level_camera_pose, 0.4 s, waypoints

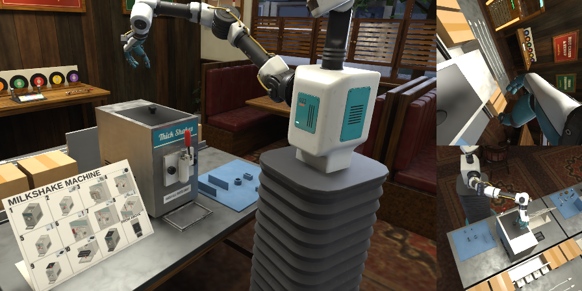R -313 178 1346, 29 87 41, -85 3 52, 55, tips 15 12 124, 23 82 125, 6 82 125, -10 40 66, -22 39 60. Base. Camera 759, 1 36 93, 100 -3 0
R422545586529587541415503552055t500500500i500500500m500500500r500500500l500500500 B500500500

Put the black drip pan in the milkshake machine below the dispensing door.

R422545586529586541415503552055r500500499 B593530474
